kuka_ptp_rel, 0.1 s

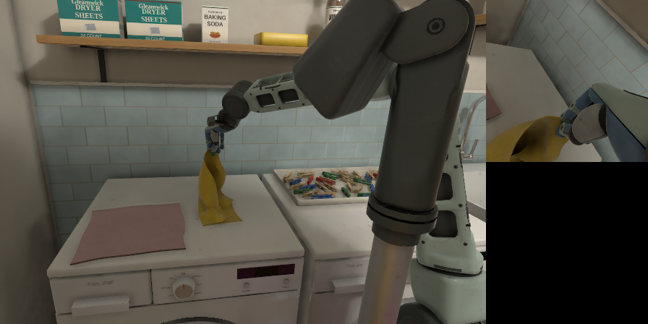R joints -3 14 42 94 -35 36 36, 804 324 1030, 11 6 -99, 90 42 13, 0, tips 12 34 104, 18 39 105, 3 41 106, -10 38 102, -23 40 92. Camera -96 398 1294, 93 -18 -31, -18 -98 3

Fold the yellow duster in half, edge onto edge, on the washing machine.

PTP_REL {A1 -1.70, A2 1.38, A3 -1.59, A4 0.02, A5 -2.77, A6 -1.85, A7 1.94}
